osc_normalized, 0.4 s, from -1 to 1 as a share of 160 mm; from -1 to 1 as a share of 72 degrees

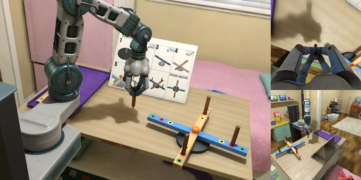R 446 -202 159, 0 0 -100, -32 -95 0, 10, tips 0 -15 156, 13 0 157, 0 15 157, -15 0 157. Base. Camera -529 -485 773, 82 24 -51, 32 -95 7

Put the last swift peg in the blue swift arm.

[-0.051, -0.498, -0.014, 0.003, 0.002, -0.126, 1.00, 0.000, 0.000, 0.000, 0.000, 0.000, 0.000, 0.000, 0.000, 0.000, 0.000, 0.000, 0.000, 0.000, 0.000, 0.000]
